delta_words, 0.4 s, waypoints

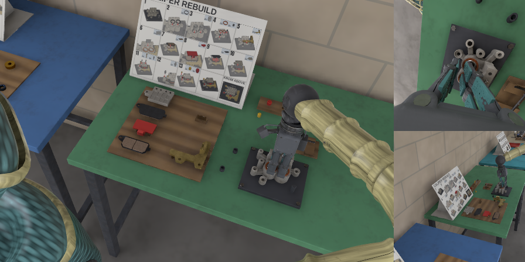R 289 896 587, -5 98 -20, 32 21 92, 14. Base. Camera 971, 5 78 62, 100 -7 0

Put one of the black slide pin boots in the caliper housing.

R left 18 up 37 away 25 tipaway 1 ccw 12 B500500500
